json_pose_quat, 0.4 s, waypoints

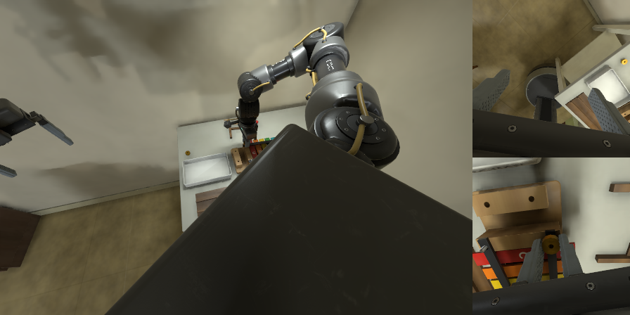R 374 -442 82, -1 0 -100, 87 -49 0, 23. L 590 102 373, 0 0 -100, 0 -100 0, 110. Base. Head -49 57. Camera 96 -53 688, 36 -41 -84, -75 -66 0
{"right": {"position": [0.374, -0.442, 0.082], "rotation": [0.000, 0.862, 0.507, -0.004], "gripper": 0.023}, "left": {"position": [0.590, 0.102, 0.373], "rotation": [0.000, -1.000, 0.000, 0.000], "gripper": 0.110}, "base": [0.000, 0.000, 0.000], "head": [-0.851, 1.001]}

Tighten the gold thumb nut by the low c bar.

{"right": {"position": [0.374, -0.442, 0.083], "rotation": [0.003, 0.996, 0.085, -0.002], "gripper": 0.017}, "left": {"position": [0.589, 0.102, 0.373]}, "head": [-0.849, 1.001]}
